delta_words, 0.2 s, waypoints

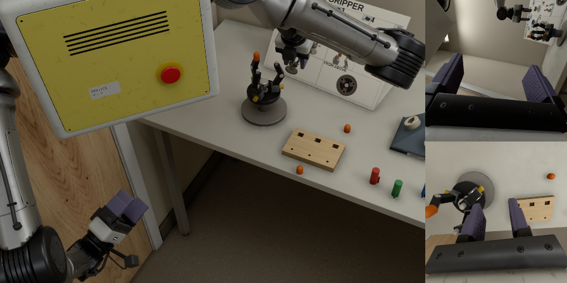R 163 869 1098, 12 96 26, 89 1 -46, 38. L -263 892 645, 69 -37 62, 11 90 42, 94. Base. Camera 1100, -6 73 68, 100 9 0

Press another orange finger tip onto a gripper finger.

R right 47 down 18 near 25 cw 7 L right 0 tipaway 0 B500500500
